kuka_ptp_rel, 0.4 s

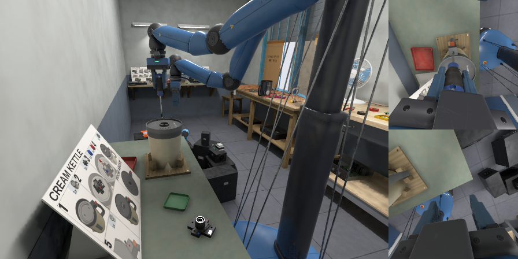R joints 29 13 99 0 -112 -21, 455 -420 243, 0 0 -100, -14 -99 0, 65. L joints -45 56 48 0 -104 -56, 533 -231 367, -1 0 -100, -98 18 1, 33. Torso joints 842. Base. Camera 480 739 507, -10 -93 -35, -99 11 1

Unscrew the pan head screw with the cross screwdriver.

R: PTP_REL {A1 0.01, A2 0.02, A3 -0.05, A4 0.00, A5 0.02, A6 -0.01}
L: PTP_REL {A1 -0.15, A2 -0.50, A3 0.84, A4 -0.18, A5 -0.09, A6 -0.14}
L: GRIP(0.3)
